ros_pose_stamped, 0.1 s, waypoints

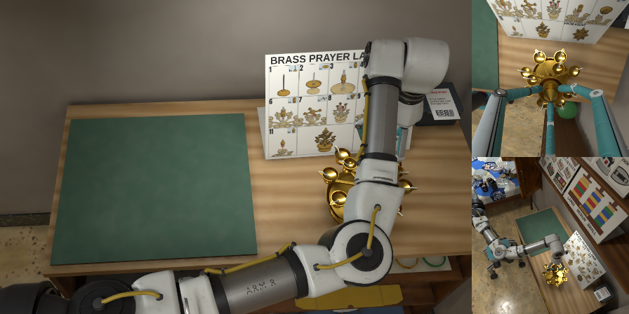R 434 -752 258, 0 0 -100, -40 -92 0, 38, tips 0 -26 199, 22 13 200, -22 13 199. Base. Camera -172 -360 1183, 55 -6 -83, -7 -100 3
pose: {position: {x: 0.4341, y: -0.7518, z: 0.2578}, orientation: {x: -0.979, y: 0.202, z: 0.001, w: 0.001}}
gripper: {position: 0.0381}
thumb: {thumb_x: 0.0000, thumb_y: -0.0256, thumb_z: 0.1992}
index: {index_x: 0.0222, index_y: 0.0129, index_z: 0.1998}
middle: {middle_x: -0.0216, middle_y: 0.0127, middle_z: 0.1992}
base: {forward: 0.0000, left: 0.0000, turn_left: 0.000}

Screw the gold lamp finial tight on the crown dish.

pose: {position: {x: 0.4341, y: -0.7518, z: 0.2578}, orientation: {x: -0.977, y: -0.214, z: 0.002, w: 0.001}}
gripper: {position: 0.0386}
thumb: {thumb_x: 0.0000, thumb_y: -0.0248, thumb_z: 0.1991}
index: {index_x: 0.0220, index_y: 0.0132, index_z: 0.1997}
middle: {middle_x: -0.0227, middle_y: 0.0128, middle_z: 0.1992}
